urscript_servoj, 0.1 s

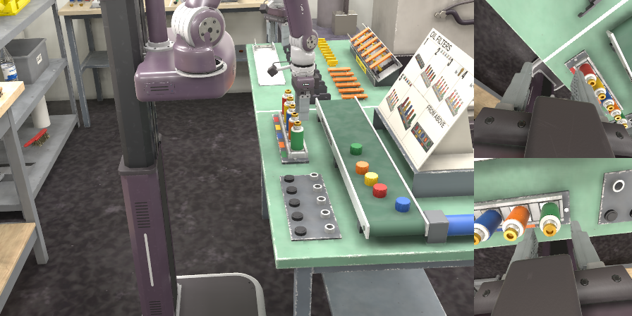R joints -32 25 50 90 0 16 29, 345 -13 1013, 0 0 -100, 5 -100 0, 48. L joints 40 24 20 113 0 23 0, 321 410 1111, 1 1 -100, 64 -77 0, 57. Torso joints 911. Base. Camera 112 -1519 1683, 2 88 -47, 100 -4 -4
servoj([-0.5512, 0.4315, 0.8670, 1.5733, -0.0027, 0.2738, 0.5054]) # right
rq_move(124) # right
servoj([0.6998, 0.4148, 0.3509, 1.9698, -0.0053, 0.3961, -0.0001]) # left
rq_move(101) # left
set_torso([0.911])
set_base([0.000, 0.000, 0.0000])

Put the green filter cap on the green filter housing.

servoj([-0.4376, 0.4877, 0.8135, 1.5031, -0.0033, 0.3504, 0.1567]) # right
servoj([0.6975, 0.4166, 0.3502, 1.9674, -0.0070, 0.3974, 0.0037]) # left
